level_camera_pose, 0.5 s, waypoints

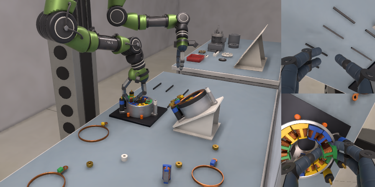R -42 483 1116, -29 96 -2, -96 -29 -3, 22, tips 0 -20 144, 12 19 146, -12 19 146. L 215 414 1383, 0 100 0, -3 0 -100, 26, tips 0 22 146, 12 -21 147, -12 -21 147. Base. Camera 1365, 0 38 92, 100 0 0
R489621529471596498404471497022t500500500i500500500m500500500 L554603596500600500497500400026t500500500i500500500m500500500 B500500500

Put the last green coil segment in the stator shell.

R489622529471596499404471497007t500511496i500492497m500491497 Lm500500501
